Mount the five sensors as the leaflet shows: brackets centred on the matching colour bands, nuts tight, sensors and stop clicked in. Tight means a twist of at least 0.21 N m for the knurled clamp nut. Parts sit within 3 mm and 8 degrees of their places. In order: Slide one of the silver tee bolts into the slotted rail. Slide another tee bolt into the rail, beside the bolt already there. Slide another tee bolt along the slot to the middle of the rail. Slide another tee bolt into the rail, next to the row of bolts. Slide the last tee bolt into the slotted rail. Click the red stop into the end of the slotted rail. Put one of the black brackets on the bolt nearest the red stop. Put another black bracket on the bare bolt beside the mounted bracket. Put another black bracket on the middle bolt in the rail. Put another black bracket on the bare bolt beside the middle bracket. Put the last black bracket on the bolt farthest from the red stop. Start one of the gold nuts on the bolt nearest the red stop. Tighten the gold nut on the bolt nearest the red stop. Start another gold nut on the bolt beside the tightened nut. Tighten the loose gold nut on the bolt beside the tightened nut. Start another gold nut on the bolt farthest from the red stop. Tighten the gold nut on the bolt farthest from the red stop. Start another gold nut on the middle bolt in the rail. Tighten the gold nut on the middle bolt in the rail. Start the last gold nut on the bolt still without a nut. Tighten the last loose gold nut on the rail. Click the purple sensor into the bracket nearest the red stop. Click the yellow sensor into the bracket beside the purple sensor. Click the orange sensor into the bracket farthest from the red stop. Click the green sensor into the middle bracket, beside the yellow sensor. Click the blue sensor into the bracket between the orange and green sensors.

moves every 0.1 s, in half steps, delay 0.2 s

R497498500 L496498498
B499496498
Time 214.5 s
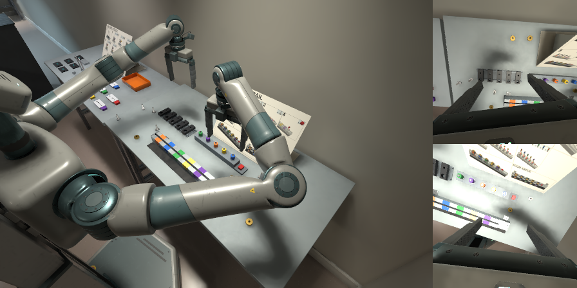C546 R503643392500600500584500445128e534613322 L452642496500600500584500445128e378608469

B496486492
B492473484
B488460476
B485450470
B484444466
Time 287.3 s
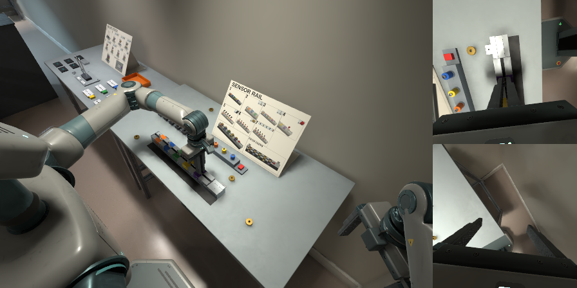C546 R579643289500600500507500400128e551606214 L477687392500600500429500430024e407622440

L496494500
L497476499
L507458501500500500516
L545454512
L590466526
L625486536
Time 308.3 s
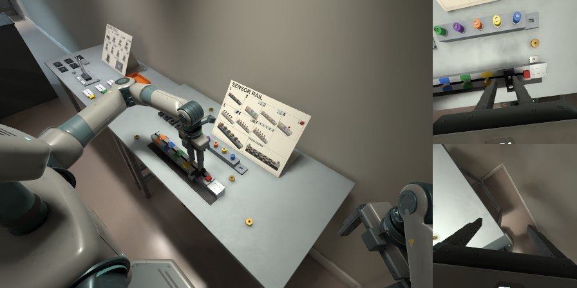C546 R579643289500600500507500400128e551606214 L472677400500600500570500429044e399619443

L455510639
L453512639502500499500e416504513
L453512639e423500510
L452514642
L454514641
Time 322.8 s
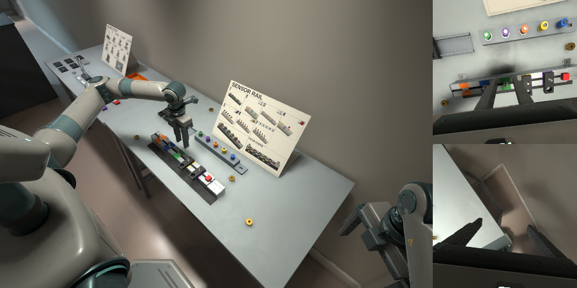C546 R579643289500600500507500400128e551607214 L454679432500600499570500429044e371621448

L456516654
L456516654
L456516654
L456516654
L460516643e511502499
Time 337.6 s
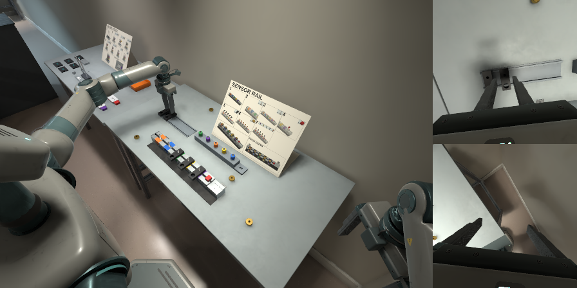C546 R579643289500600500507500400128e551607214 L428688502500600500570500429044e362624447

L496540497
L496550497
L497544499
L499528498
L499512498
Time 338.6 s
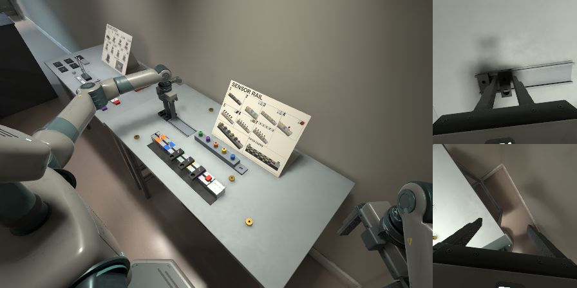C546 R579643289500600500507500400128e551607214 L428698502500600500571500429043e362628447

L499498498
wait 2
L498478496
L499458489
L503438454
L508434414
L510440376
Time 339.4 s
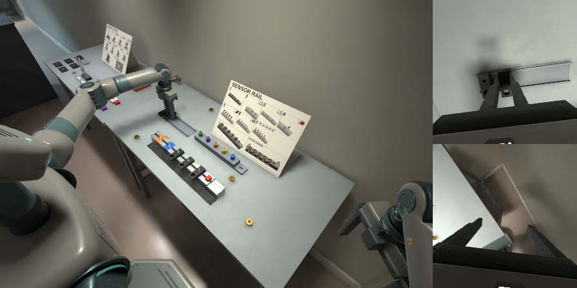C546 R579643289500600500507500400128e551607214 L428694501500600500571500429029e360626447

L512448357e455484495
L514458347e467484496
L516460346e479484497
L515464345e488486499
L517462346
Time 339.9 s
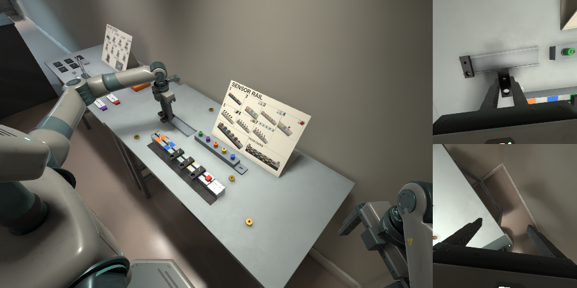C546 R578643289500600500507500400128e551606214 L431682473500600502571501429029e349622446

L515464345
L516468351
L512500381
L508532419
L503544459
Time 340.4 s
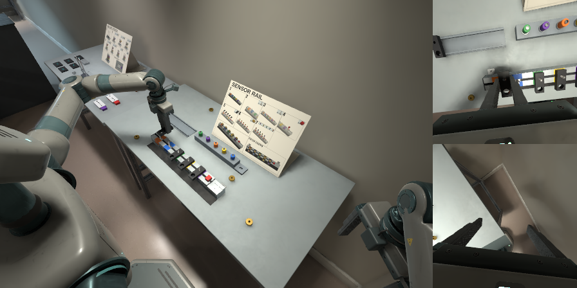C546 R579643289500600500507500400128e551607215 L435674439500600501571501429029e351619446

L499532483
L497516495
hold
L499500498
hold
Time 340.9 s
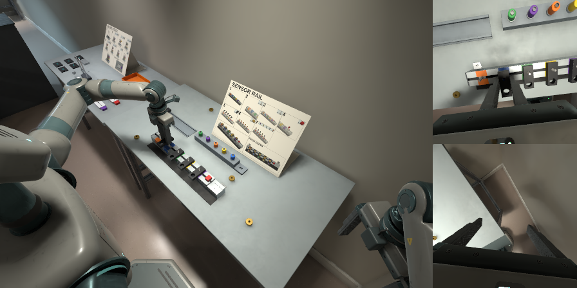C546 R579643289500600500507500400128e551607215 L435681432500600500571500429029e352623446

hold
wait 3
L496500502
L496502502
L497506499
L497508499
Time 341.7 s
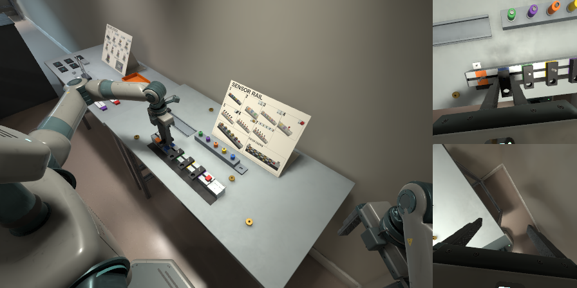C546 R579643289500600500507500400128e551607214 L435682432500600500571500429029e352623446

L497510499
L497512499
L499512498
L499512498
L499512498
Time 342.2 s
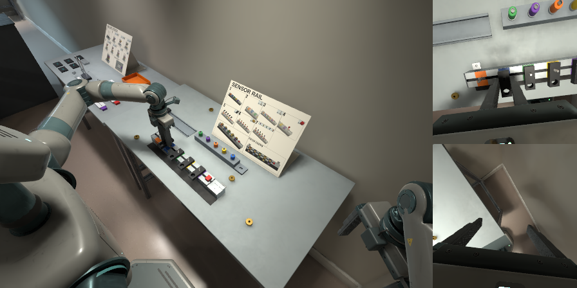C546 R579643289500600500507500400128e551607214 L435684432500600500571500429029e352624446

L497512499
L497512499
L497512499
L497510499
L497508499
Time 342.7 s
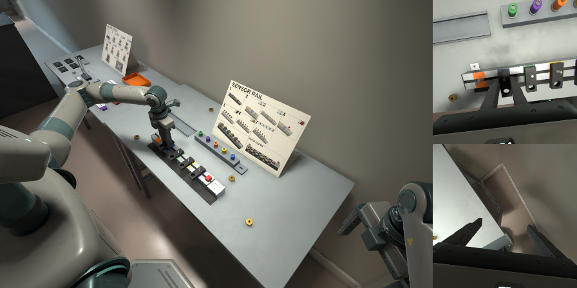C546 R579643289500600500507500400128e551607214 L435687432500600500571500429029e352625446

L500506500
L500506500
L500506500
L500508500
L498498501
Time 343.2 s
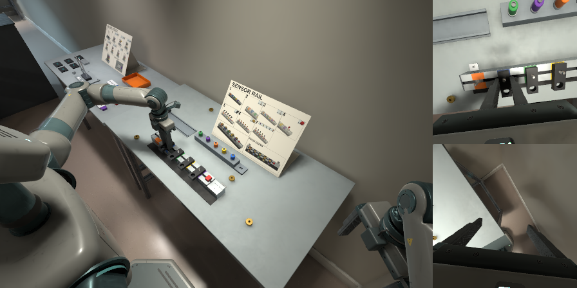C546 R579643289500600500507500400128e551607215 L435689432500600500571500429029e352626446

hold
hold
hold
L500496500
hold
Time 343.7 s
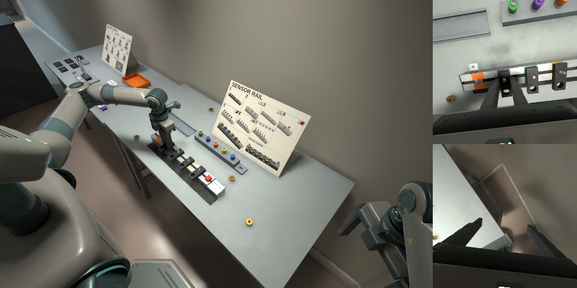C546 R579643289500600500507500400128e551607215 L435689432499600500571500429029e352626446

hold
L500500500
L500502500
hold
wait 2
L498500501502500499515
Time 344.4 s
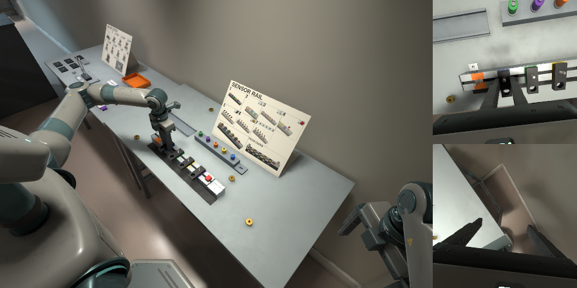C546 R579643289500600500507500400128e551607215 L435689431500600500571500429029e352626446

hold
L500498500
hold
L499492498
L497478499
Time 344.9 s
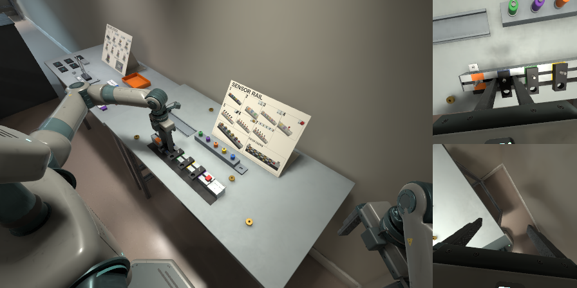C546 R579643289500600500507500400128e551607215 L436689432500600500570500429044e352626446

L495458504
L491434524
L486426551
L478450590
L471484620
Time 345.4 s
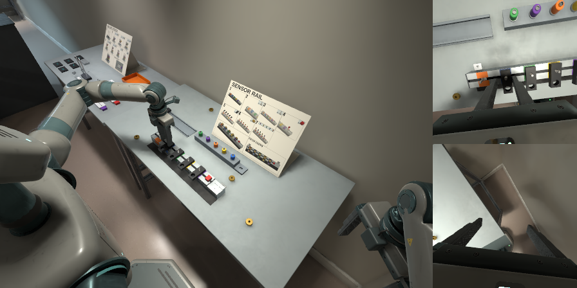C546 R579643289500600500507500400128e551607214 L435679436500600501570500429044e351622446

L469508639
L467516646e490502498
L468518648e500502500
L468518646e510500502
L468518646
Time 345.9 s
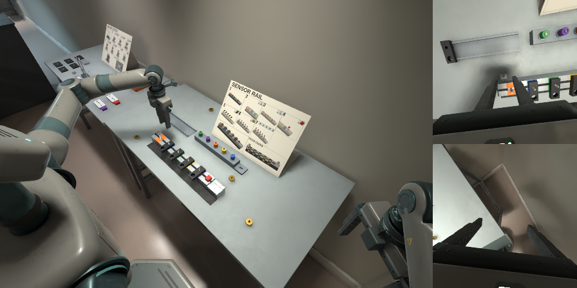C546 R579643289500600500507500400128e551607214 L428679465500600499571499429044e346622445

L468518646
L468518646
L467518640
L472518622
L477520595
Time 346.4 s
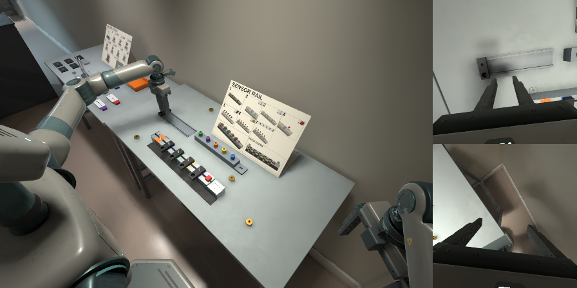C546 R579643289500600500507500400128e551607214 L421683498500600499571499429044e354623447

L485518558
L492516526
hold
L498504501
hold
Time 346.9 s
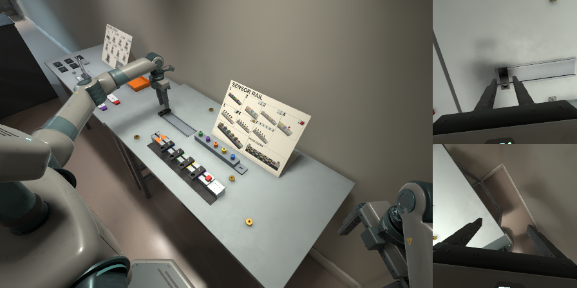C546 R579643289500600500507500400128e551607214 L418687511500600500570500429044e361624447

hold
hold
L496510500
L493526499
L493544499e504514500
L496552500
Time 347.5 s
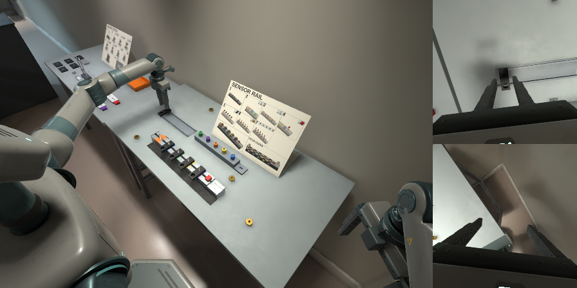C546 R579643289500600500507500400128e551607214 L418689511500600500570500429044e361625447

L498542501
L497528499
hold
hold
L499498498
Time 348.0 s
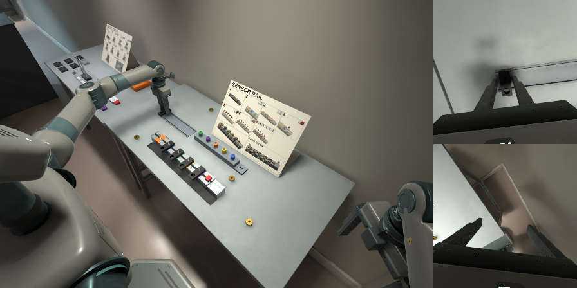C546 R579643289500600500507500400128e551607214 L417698512500600500570500429044e361628447

L499498498500498500460
L499498498500498500460
L499498498500500500460
L499498498500500500490
L499498498500500500490
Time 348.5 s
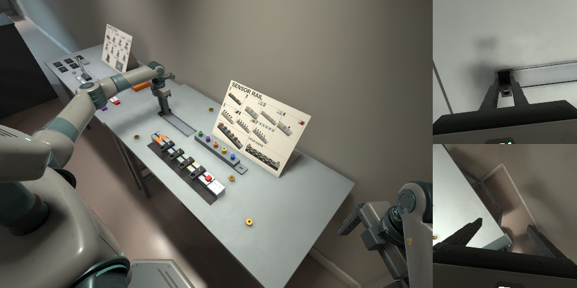C546 R579643289500600500507500400128e551607214 L417698512500600500571500429029e361628447

L499498498500500500490
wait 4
L498480496
L500462491
L499442461
L502436424
L504444387
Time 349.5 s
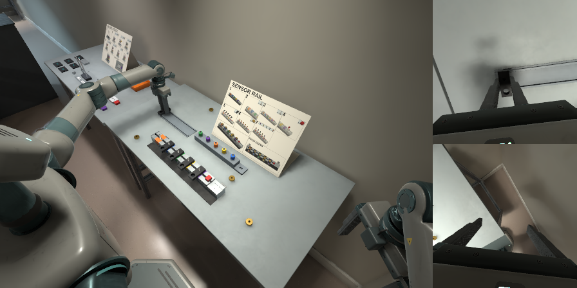C546 R579643289500600500507500400128e551607214 L418694511500600500571500430029e359626447

L507454366
L509462356e437486488
L509466352
L507466353
L507466353496502500500
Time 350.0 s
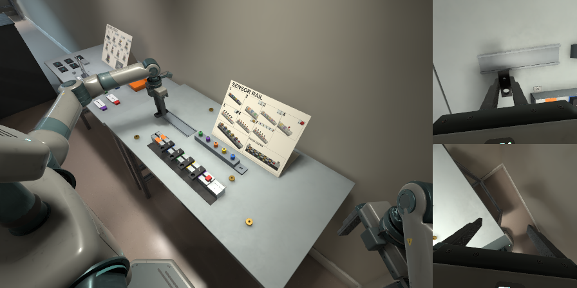C546 R578643289500600500507500400128e551607214 L419683485500600502571502429029e342622444

L507464355
L506468358
L504492383
L504518414
L502530453
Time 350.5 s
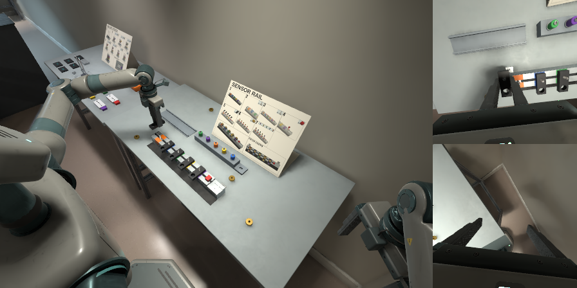C546 R579643289500600500507500400128e551607215 L421676453500600502570501429029e337621443

L501524479497500499500
L499512494
hold
hold
hold
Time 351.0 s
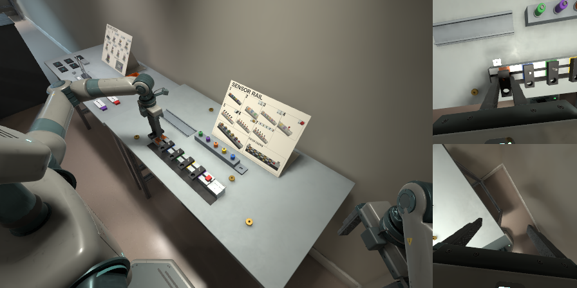C546 R579643289500600500507500400128e551607215 L421681445500600500570500429029e337623443

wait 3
L499500498
L499502498
L499504498
L499506498
L499508498
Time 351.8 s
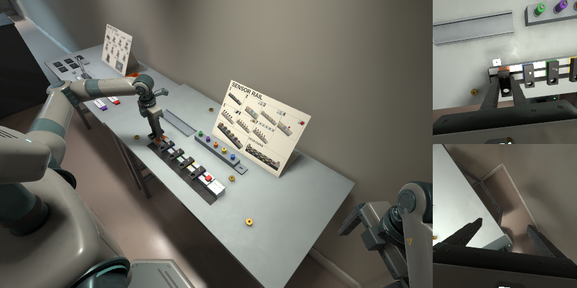C546 R579643289500600500507500400128e551607215 L422681445500600500570500429029e337623443

L499510498
L499512498
L499512498
L497512499
L498512501
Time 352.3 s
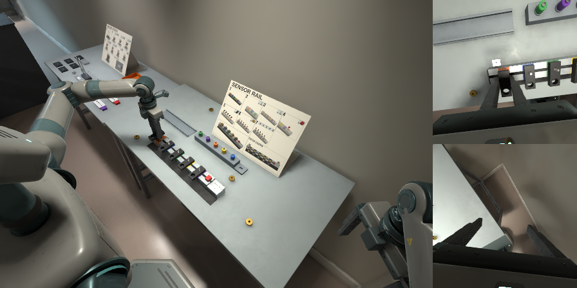C546 R579643289500600500507500400128e551607215 L422684445500600500570500429029e337624443

L498512501
L499512498
L499512498
L499510498
L499508498
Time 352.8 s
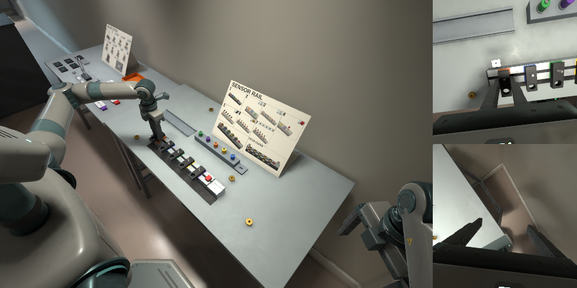C546 R579643289500600500507500400128e551607215 L422687445500600500570500429029e337625443

L499506498
L499506498
L499506498
L499506498e503496501
L499506498
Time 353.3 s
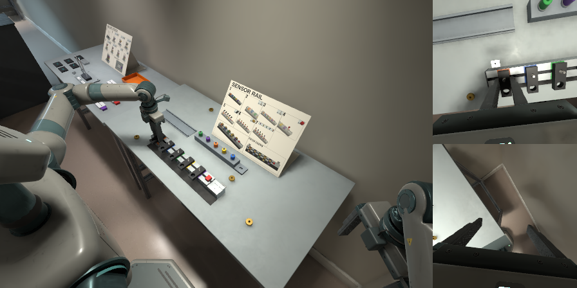C546 R579643289500600500507500400128e551607215 L422689445500600500570500429029e337626443

L497508499
L497498499
hold
hold
R497496499
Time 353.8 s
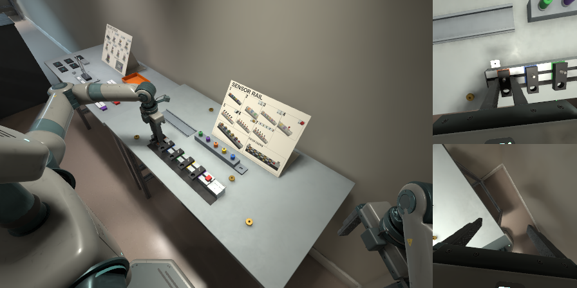C546 R579643289500600500507500400128e551607214 L422689445500600500570500429029e337625443

hold
hold
L499498498500500500515
hold
hold
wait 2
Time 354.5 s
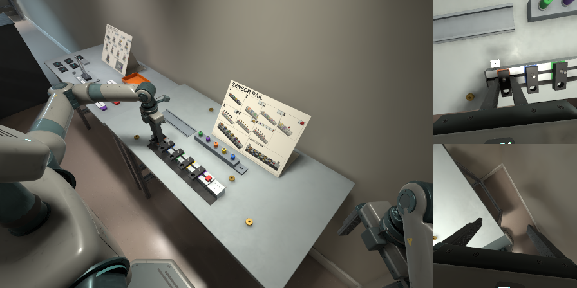C546 R579643289500600500507500400128e551607214 L422689445500600500570500429029e337625443

hold
hold
L497482499
L501460497
L524444475500496500505
L553442444500492500500
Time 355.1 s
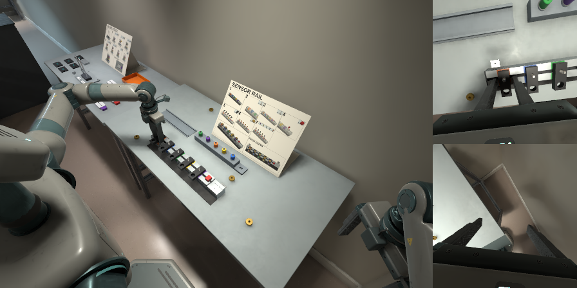C546 R579643289500600500507500400128e551607214 L422688445500600500570500429044e337624443

L583458414500488500497
L601476396500484500500
L611492388500482500500e644498518
L613498384500482500500
L612500382499484498500
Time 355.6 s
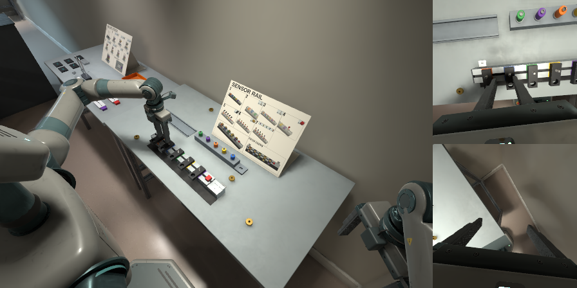C546 R579643289500600500507500400128e551607215 L437679429500600500576500435046e358623447

L611500383499484498500
L609500384499482498500
L610500386499482498500
L610498386499482498500
L611498388499482498500e650496447
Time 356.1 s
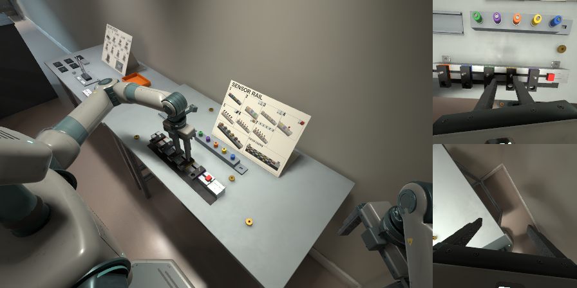C546 R579643289500600500507500400128e551607215 L463679404500600501584501446046e394623444

L610498386499482498500e645496438
L610498386499484498500e639492430
L610502386499484498500
L612498387499484498500
L612498387499482498500
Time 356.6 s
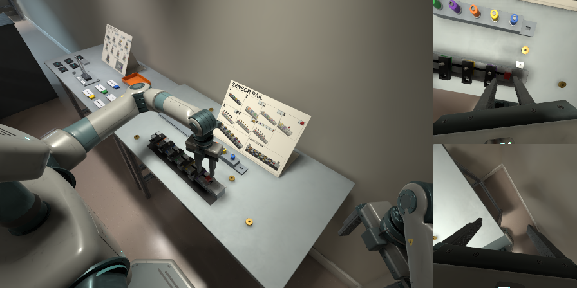C546 R579643289500600500507500400128e551607215 L489679378499600501591501458046e428621430

L611498388499482498500
L611498388498482496500
L610502390500484496500
L589524411500486496500
L562550440501490497500
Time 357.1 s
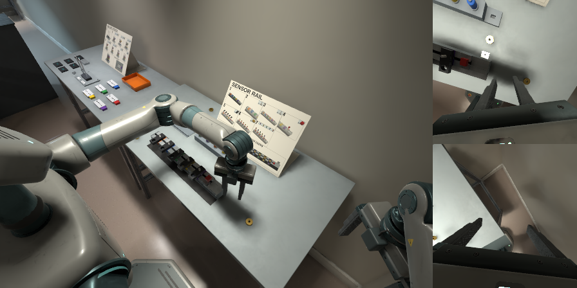C546 R579643289500600500507500400128e551607215 L514679352499600500596501471046e454621405

L532556469e523532460
L511542490e507522486
L500522500
hold
hold
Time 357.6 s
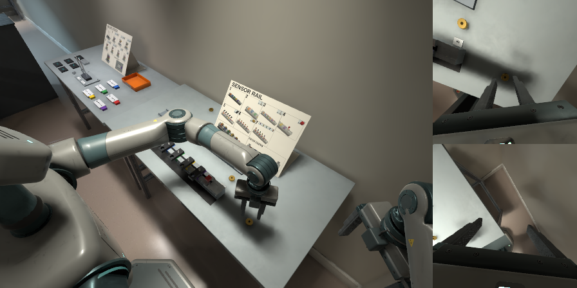C546 R579643289500600500507500400128e551607215 L526688341499600500597501477046e460625395

hold
hold
hold
hold
hold
hold
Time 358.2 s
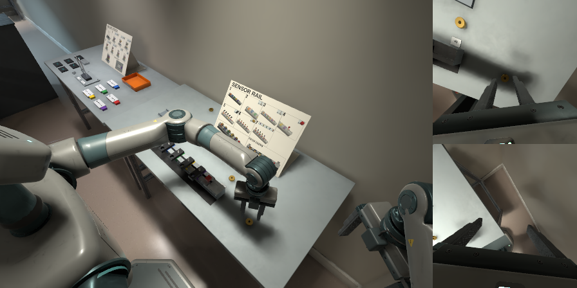C546 R579643289500600500507500400128e551607215 L526689342500600500597500477046e460625396

L496496502
hold
hold
L496498500
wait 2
L496514497
L495530494
L497548493
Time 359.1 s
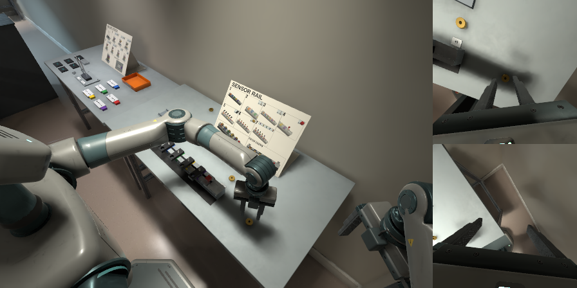C546 R579643289500600500507500400128e551607215 L525689342500600500597500477046e460626396

L497556493
L496548497
L496530500
L496514502
hold
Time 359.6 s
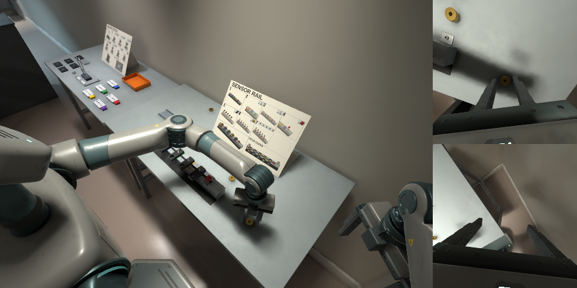C546 R579643289500600500507500400128e551607215 L525699341500600500597500477046e460632395

hold
hold
L497496499499500498460
L497496499499500498460
L497498499500500500461
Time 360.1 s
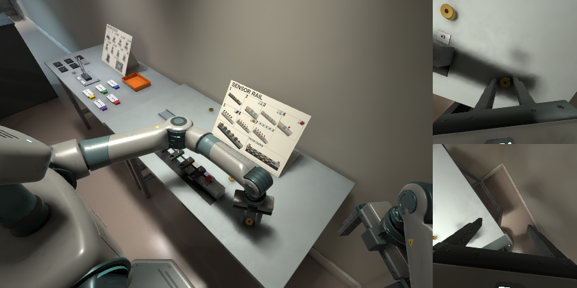C546 R579643289500600500507500400128e551607215 L525701341500600500597500477039e459633395

hold
hold
hold
L496478502
L492456506500498500500
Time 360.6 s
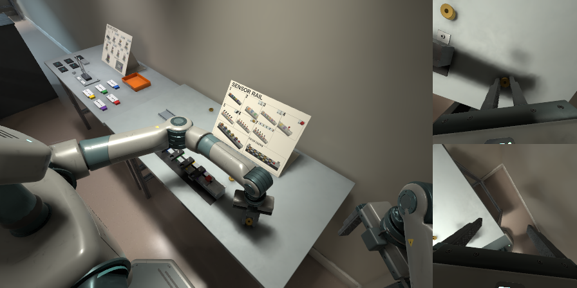C546 R579643289500600500507500400128e551607215 L525700341500600500597500477027e460633395

L472436529499490498500e483462535
L445432557500480500500
L419438585500470500500
L405452603498464501500
L397462609498460501500
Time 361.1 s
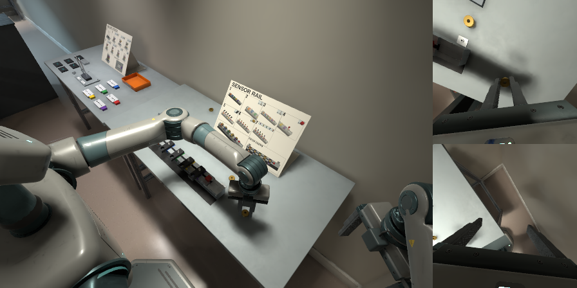C546 R579643289500600500507500400128e551606215 L517689349501600501599499487027e453626406

L394464612499460503500e400486598
L391464611499460503500e393480593
L391462611499458503500
L391464611501458502500
L395468610501460502500
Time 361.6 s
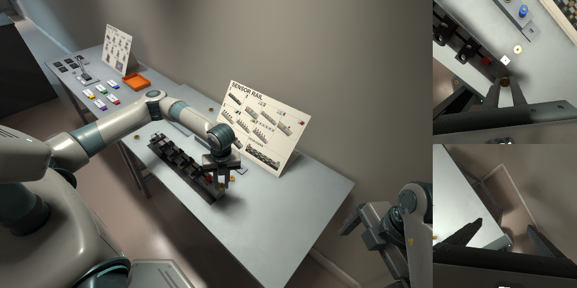C546 R579643289500600500507500400128e551607215 L495681374501600500598499518027e429623429

L410486594501466502500
L428508572499474503500
L455520541499484503500
L478520519
hold
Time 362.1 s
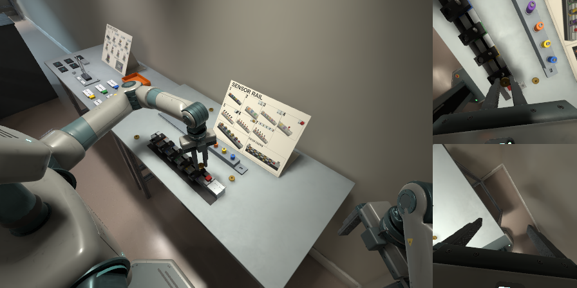C546 R579643289500600500507500400128e551607214 L477679393501600500591500541027e407623440

hold
hold
hold
hold
hold
hold
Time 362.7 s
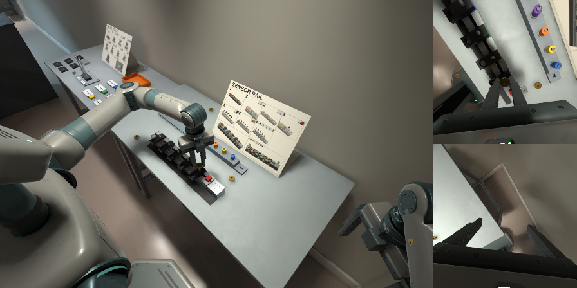C546 R579643289500600500507500400128e551607215 L476680393500600500591500542027e406624441

L497502499
L497504499
L497508499
L498508501
L496508502
L496508502
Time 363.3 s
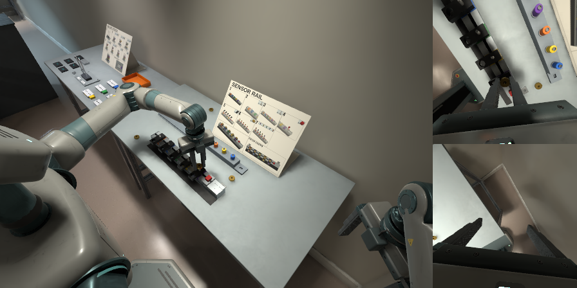C546 R579643289500600500507500400128e551607215 L476682393500600500591500541027e406625441

L498508501
L497510499
L497510499
L497512499
hold
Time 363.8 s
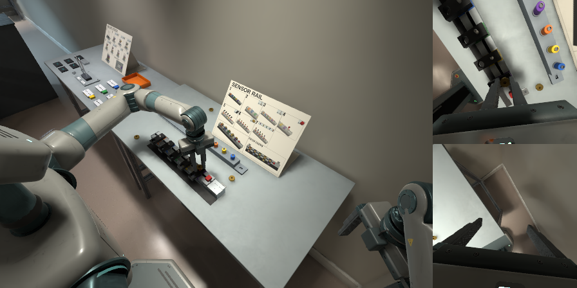C546 R579643289500600500507500400128e551607215 L476684393500600500591500541027e406626441

L497498499
hold
hold
hold
hold
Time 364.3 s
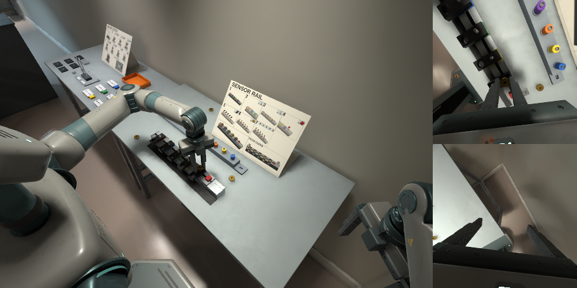C546 R579643289500600500507500400128e551607215 L476684393500600500591500542027e406626441

hold
L496498502500548500500
L496498502500596500500
L496498502500628500500
L496498500500634500500
L496500500500636500500e504496498
L496500500500638500500
